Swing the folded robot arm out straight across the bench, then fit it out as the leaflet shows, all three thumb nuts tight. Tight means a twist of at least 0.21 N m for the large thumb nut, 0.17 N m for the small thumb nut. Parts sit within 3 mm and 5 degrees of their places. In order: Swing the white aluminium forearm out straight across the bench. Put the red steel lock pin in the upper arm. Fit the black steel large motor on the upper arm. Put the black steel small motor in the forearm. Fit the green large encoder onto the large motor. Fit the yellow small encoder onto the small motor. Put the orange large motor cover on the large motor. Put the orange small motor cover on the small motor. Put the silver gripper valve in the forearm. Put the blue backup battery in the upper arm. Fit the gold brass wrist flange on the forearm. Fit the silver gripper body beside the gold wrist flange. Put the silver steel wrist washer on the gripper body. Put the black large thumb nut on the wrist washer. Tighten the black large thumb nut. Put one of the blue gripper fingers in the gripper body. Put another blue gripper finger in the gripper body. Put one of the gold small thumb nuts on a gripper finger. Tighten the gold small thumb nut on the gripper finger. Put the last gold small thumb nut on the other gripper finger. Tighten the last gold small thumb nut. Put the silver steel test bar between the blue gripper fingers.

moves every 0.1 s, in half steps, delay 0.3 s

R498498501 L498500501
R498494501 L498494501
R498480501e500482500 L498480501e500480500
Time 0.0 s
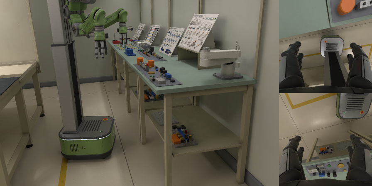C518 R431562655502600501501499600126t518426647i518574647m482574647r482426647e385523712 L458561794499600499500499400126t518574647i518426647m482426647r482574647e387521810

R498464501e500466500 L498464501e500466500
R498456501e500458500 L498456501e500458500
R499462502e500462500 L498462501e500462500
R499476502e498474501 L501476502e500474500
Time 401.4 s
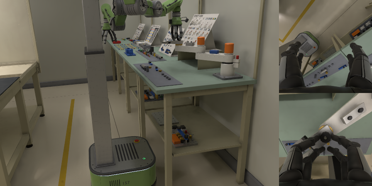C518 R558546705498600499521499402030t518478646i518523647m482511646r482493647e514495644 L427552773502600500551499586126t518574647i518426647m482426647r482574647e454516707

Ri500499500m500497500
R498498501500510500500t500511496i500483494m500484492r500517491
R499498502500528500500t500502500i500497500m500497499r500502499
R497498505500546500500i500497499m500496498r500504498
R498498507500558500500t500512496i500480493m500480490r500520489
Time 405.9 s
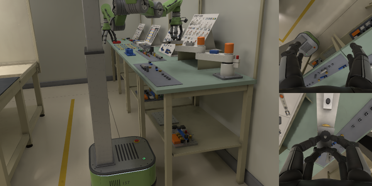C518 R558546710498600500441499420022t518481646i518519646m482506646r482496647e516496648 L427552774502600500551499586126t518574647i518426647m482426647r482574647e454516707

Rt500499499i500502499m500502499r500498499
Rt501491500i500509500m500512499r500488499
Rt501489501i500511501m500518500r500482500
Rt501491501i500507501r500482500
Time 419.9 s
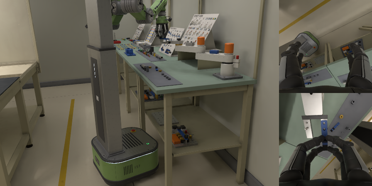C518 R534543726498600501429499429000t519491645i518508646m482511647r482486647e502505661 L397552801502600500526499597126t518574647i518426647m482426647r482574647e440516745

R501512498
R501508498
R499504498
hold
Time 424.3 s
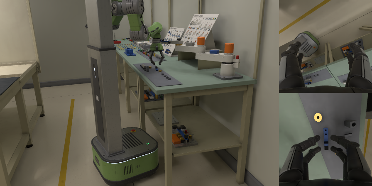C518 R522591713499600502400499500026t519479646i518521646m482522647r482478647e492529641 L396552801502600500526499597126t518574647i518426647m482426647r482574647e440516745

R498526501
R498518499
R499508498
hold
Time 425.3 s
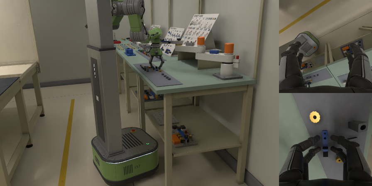C518 R522599713499600502400499499026t519479646i518521646m482522647r482478647e492530642 L396552801502600500526499597126t518574647i518426647m482426647r482574647e440516745

hold
Rm500495501r500505501
hold
Rm500494500r500505501
Rm500493499r500507500
Rm500492499r500507499
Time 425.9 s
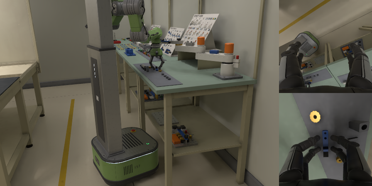C518 R522600714499600502400499499026t519479646i518521646m482521648r482480647e492530642 L396552801502600500526499597126t518574647i518426647m482426647r482574647e440516744

Rr500507499
Rm500492498r500508498
Rm500491497r500509497
Rm500490496r500511496
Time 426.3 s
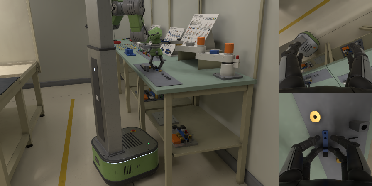C518 R522600714499600502400499499026t519479646i518521646m482514648r482486648e492530642 L396552801502600500526499597126t518574647i518426647m482426647r482574647e440516744

Rm500489496
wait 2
R499488498
R500474500
R500460500
R500452500
R501456498
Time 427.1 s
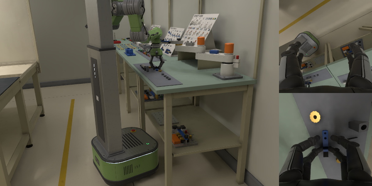C518 R522598713499600502400499499026t519479646i518521646m482514648r482486648e492530642 L396552801502600500526499597126t518574647i518426647m482426647r482574647e440516745

R499466498
R499484498
hold
hold
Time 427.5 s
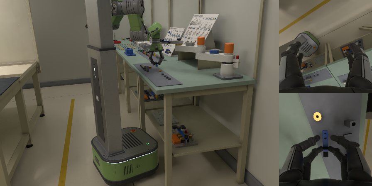C518 R522589714499600502400499499026t519479646i518521646m482514648r482486648e492528641 L396552801502600500526499597126t518574647i518426647m482426647r482574647e440516745

hold
R497480497500498500500
R493460496500496500500
R489434497500494500500
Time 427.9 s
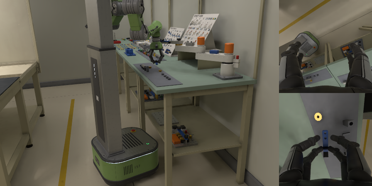C518 R522588714499600502400499499026t519479646i518521646m482514648r482486648e492528642 L396552801502600500526499597126t518574647i518426647m482426647r482574647e440516745

R485414500500492500500
R484398509500490500500
R482394518500486500500
R487394533499482502500e513442540 Le500502500
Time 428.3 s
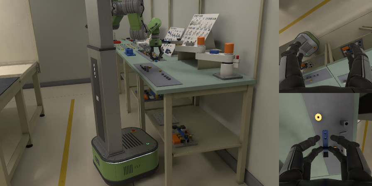C518 R520577713499600502400500496026t519479646i518521646m482514648r482486648e492525641 L397552801502600500526499597126t518574647i518426647m482426647r482574647e440516745

R492398546499476502500
R506408559498468501500
R519424561500462500500
R542440553500460500500
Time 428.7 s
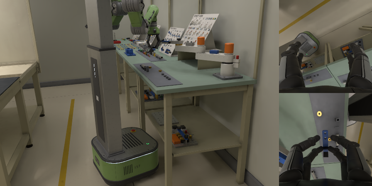C518 R517555719499600502401499484026t519479646i518521646m482514648r482486648e495514649 L396552801502600500526499597126t518574647i518426647m482426647r482574647e440516745

R562460534500458500500
R584476509500456500500
R598488493502458499500
R594500488502464499500
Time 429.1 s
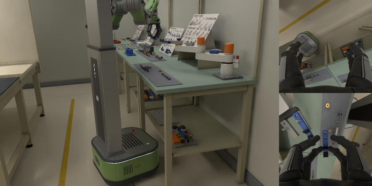C518 R523541730498600501409499458026t519479646i518521646m482514648r482486648e500502662 L396552801502600500526499597126t518574647i518426647m482426647r482574647e440516745

R579508492502470499500
R554512501501482498500
R534510511501492498500
R517506508
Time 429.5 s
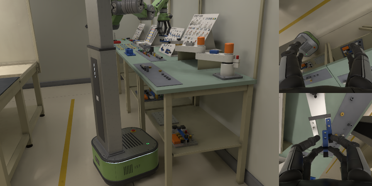C518 R542539729497600500425498434026t519479646i518521646m482514648r482486648e507499666 L397552801502600500526499597126t518574647i518426647m482426647r482574647e440516744

hold
hold
hold
hold
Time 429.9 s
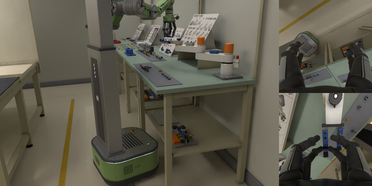C518 R548541731497600500429499429026t519479646i518521646m482514648r482486648e509499669 L397552801502600500526499597126t518574647i518426647m482426647r482574647e440516745

hold
hold
R499500496
hold
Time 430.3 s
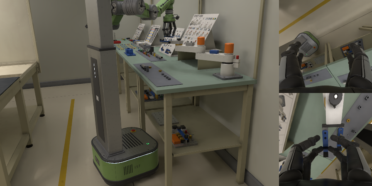C518 R548541731498600501429499429026t519479646i518521646m482514648r482486648e509499668 L397552801502600500526499597126t518574647i518426647m482426647r482574647e440516745

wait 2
R499502496500498500500
R499504498
R499506498
R499508498
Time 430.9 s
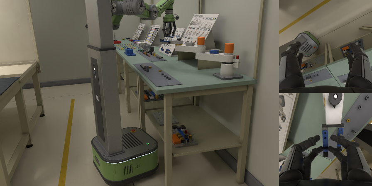C518 R548541731498600501429499429026t519479646i518521646m482514648r482486648e509499668 L397552801502600500526499597126t518574647i518426647m482426647r482574647e440516745

R499508496
R499506498
R499504498
hold
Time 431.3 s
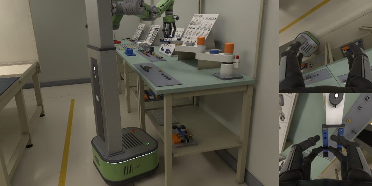C518 R548543731498600501430499429026t519479646i518521646m482514648r482486648e509501668 L397552801502600500526499597126t518574647i518426647m482426647r482574647e440516745

hold
hold
hold
hold
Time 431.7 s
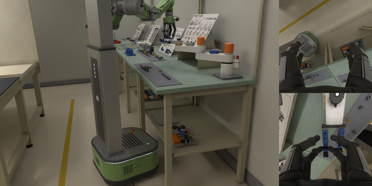C518 R548544731498600501430499429026t519479646i518521646m482514648r482486648e509501668 L397552801502600500526499597126t518574647i518426647m482426647r482574647e440516745

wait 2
R499506496
R499514496
R501516498
R501514498
R499510498
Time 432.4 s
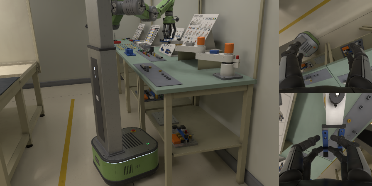C518 R548545731498600501430499429026t519479646i518521646m482514648r482486648e509502668 L397552801502600500526499597126t518574647i518426647m482426647r482574647e440516745

R499508498
hold
hold
hold
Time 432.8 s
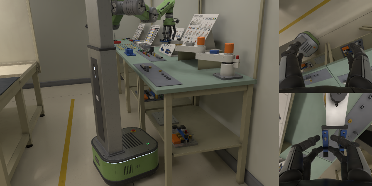C518 R548548731498600501430499429026t519479646i518521646m482514648r482486648e509503668 L397552801502600500526499597126t518574647i518426647m482426647r482574647e440516745

Rm500498499r500502499
Rm500499500r500501500
Rt500499500i500501500m500501500r500499500
Rt500498500i500502500m500501500r500499500
Rt500497500i500503500m500502500r500498500
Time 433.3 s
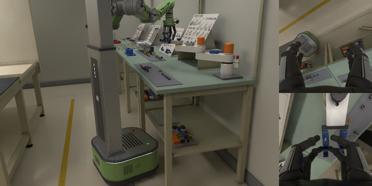C518 R548548731498600501430499429026t519479646i518521646m482514648r482486648e509504668 L397552801502600500526499597126t518574647i518426647m482426647r482574647e440516745

Rt500496500i500504500m500503500r500497500
Rt500494500i500506500m500509499r500491499
Rt500497500i500504500m500510499r500490499
Rt499500500i500501500m500508499r500492499
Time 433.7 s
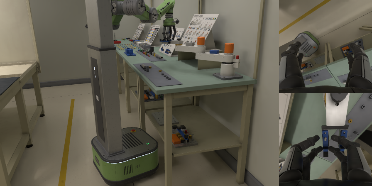C518 R548548731498600501430499429032t519476647i518524646m482516648r482483648e509504668 L397552801502600500526499597126t518574647i518426647m482426647r482574647e440516745

Rt500502500i500499500r500496499
hold
hold
R499488496
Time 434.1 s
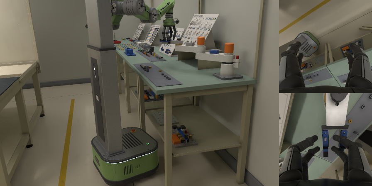C518 R548548731498600501430499429037t518474647i518527647m482526647r482474647e509504668 L397552801502600500526499597126t518574647i518426647m482426647r482574647e440516745

R499470496
R500460485
R503462468500502500500
R498474442500504500500e486498465
R488488420500504500500e472512446
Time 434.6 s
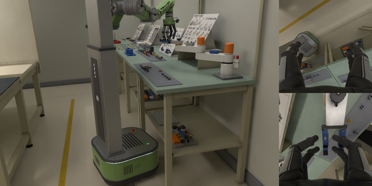C518 R548544731498600501430499429036t519474647i518526647m482526647r482474647e509501667 L397552801502600500526499597126t518574647i518426647m482426647r482574647e440516745

R476502409498504501500e461520436
R467512412498506501500
R461524422498506501500
R457538431499506502500
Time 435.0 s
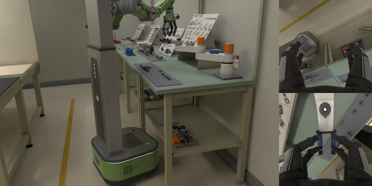C518 R547540718499600502428500430036t519474647i518526647m482526647r482474647e503503657 L397552801501600500526499597126t518574647i518426647m482426647r482574647e440516745

R457556444499506502500
R461570459498504501500
R466582474498504501500e470540461
R469594486498504501500
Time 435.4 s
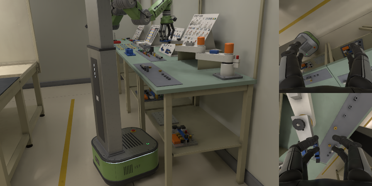C518 R538545702498600502425500434036t519474647i518526646m482526647r482474647e493509644 L396552801502600500526499597126t518574647i518426647m482426647r482574647e440516745

R470606496
R471612502500502500500
R472608504
R474594503502502499500
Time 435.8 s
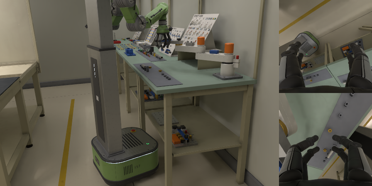C518 R531564698498600501423499436036t519474647i518526646m482526647r482474647e488518636 L396552801502600500526499597126t518574647i518426647m482426647r482574647e440517745

R480572502
R485552500
R490532501
R496514499
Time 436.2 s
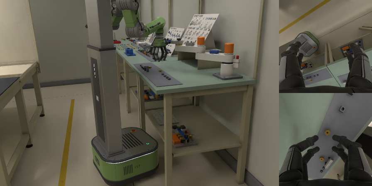C518 R525585699498600500422499437036t519474647i518526646m482526647r482474647e487525633 L397552801502600500526499597126t518574647i518426647m482426647r482574647e440517745

hold
hold
hold
hold
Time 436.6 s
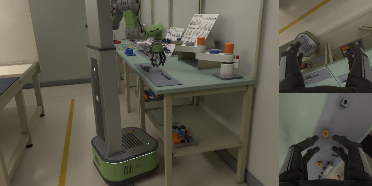C518 R524591699499600501422499437036t519474647i518526647m482526647r482474647e486526632 L396552801502600500526499597126t518574647i518426647m482426647r482574647e440517745

hold
R500500500
hold
R502500499
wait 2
R499514498
R499528498
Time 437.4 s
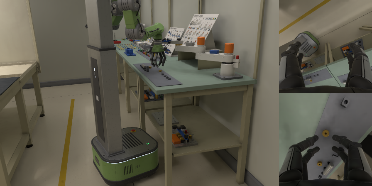C518 R524591699498600501422499437036t519474647i518526646m482526647r482474647e486526632 L396552801502600500526499597126t518574647i518426647m482426647r482574647e440517745

R499534498
R499530498
R499526496
R499518498
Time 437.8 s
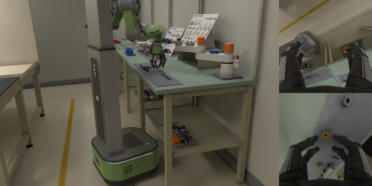C518 R524596699498600501422499437036t519474647i518526646m482526647r482474647e487527633 L396552801502600500526499597126t518574647i518426647m482426647r482574647e440517745

R499510498
hold
hold
Rt500503500i500497500m500496499r500503500
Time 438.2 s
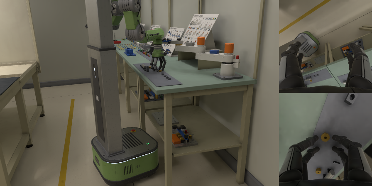C518 R524600699498600501422499437036t519474647i518526647m482526647r482474647e487528633 L396552801502600500526499597126t518574647i518426647m482426647r482574647e440517745

Rt500505500i500495500m500494499r500505500
Rt500505500m500494500r500505500
Rt500505500i500495500m500495500r500505500
Rt500505500i500495500m500496500r500505500
Rt500505500i500495500m500495500r500505500
R499500498501502502500t500505500i500495500m500495500r500505500
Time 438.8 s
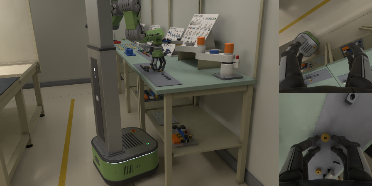C518 R524600699499600501422499437027t519479647i518522646m482521647r482478647e486528632 L396552801502600500526499597126t518574647i518426647m482426647r482574647e440517745

Rt500499500i500500499m500495500r500505500
R500500500500500500500m500495500r500505500
Rt500499499i500500499m500495500r500505500
Rm500495500r500505500
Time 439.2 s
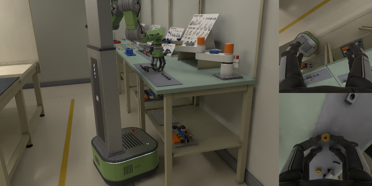C518 R524600699498600501422499438020t519482647i518519647m482516647r482484647e486528633 L396552801502600500526499597126t518574647i518426647m482426647r482574647e440517745

R501500498i500501501m500495500r500505500
Rm500495500r500505500
Rm500495500r500505500
Rt500503499i500495498m500496498r500504498
